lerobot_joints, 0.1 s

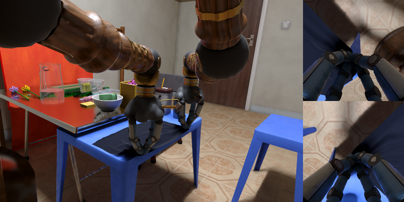R joints 46 35 -42 64 22 -91 -55, 702 -506 488, 0 0 -100, 70 71 0, 0, tips 0 -6 181, 12 0 180, 0 11 180, -10 2 180. L joints -89 46 77 67 -46 -83 70, 484 -287 488, 0 0 -100, -71 -71 0, 1, tips 0 9 180, 13 0 179, 0 -12 179, -11 1 179. Torso joints 180. Camera -122 -215 805, 96 -14 -25, -14 -99 5
{"right_j1.pos": 46.0, "right_j2.pos": 34.5, "right_j3.pos": -41.7, "right_j4.pos": 63.9, "right_j5.pos": 22.1, "right_j6.pos": -90.9, "right_j7.pos": -54.6, "right_grip.pos": 0, "right_thumb_x.pos": 0.0, "right_thumb_y.pos": -6.3, "right_thumb_z.pos": 181.2, "right_index_x.pos": 11.9, "right_index_y.pos": 0.1, "right_index_z.pos": 180.3, "right_middle_x.pos": -0.3, "right_middle_y.pos": 11.5, "right_middle_z.pos": 180.3, "right_ring_x.pos": -10.2, "right_ring_y.pos": 1.7, "right_ring_z.pos": 179.6, "left_j1.pos": -89.3, "left_j2.pos": 46.4, "left_j3.pos": 77.3, "left_j4.pos": 66.6, "left_j5.pos": -45.5, "left_j6.pos": -82.5, "left_j7.pos": 69.6, "left_grip.pos": 1, "left_thumb_x.pos": 0.0, "left_thumb_y.pos": 8.8, "left_thumb_z.pos": 179.8, "left_index_x.pos": 13.5, "left_index_y.pos": -0.2, "left_index_z.pos": 179.4, "left_middle_x.pos": -0.1, "left_middle_y.pos": -12.0, "left_middle_z.pos": 179.4, "left_ring_x.pos": -11.1, "left_ring_y.pos": 0.9, "left_ring_z.pos": 179.4, "t1.pos": 179.5}

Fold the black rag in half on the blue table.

{"right_j1.pos": 47.1, "right_j2.pos": 34.8, "right_j3.pos": -41.5, "right_j4.pos": 68.6, "right_j5.pos": 22.3, "right_j6.pos": -95.5, "right_j7.pos": -54.1, "right_grip.pos": 0, "right_thumb_x.pos": 0.0, "right_thumb_y.pos": 20.6, "right_thumb_z.pos": 163.1, "right_index_x.pos": -23.6, "right_index_y.pos": -0.2, "right_index_z.pos": 154.6, "right_middle_x.pos": 0.1, "right_middle_y.pos": -23.8, "right_middle_z.pos": 154.6, "right_ring_x.pos": 23.8, "right_ring_y.pos": -0.4, "right_ring_z.pos": 154.5, "left_j1.pos": -91.2, "left_j2.pos": 48.1, "left_j3.pos": 77.7, "left_j4.pos": 71.1, "left_j5.pos": -46.9, "left_j6.pos": -86.0, "left_j7.pos": 68.1, "left_grip.pos": 0, "left_thumb_x.pos": 0.0, "left_thumb_y.pos": -16.0, "left_thumb_z.pos": 163.3, "left_index_x.pos": -20.5, "left_index_y.pos": -0.1, "left_index_z.pos": 155.8, "left_middle_x.pos": 0.2, "left_middle_y.pos": 22.0, "left_middle_z.pos": 155.0, "left_ring_x.pos": 21.4, "left_ring_y.pos": -0.3, "left_ring_z.pos": 154.9, "t1.pos": 180.3}
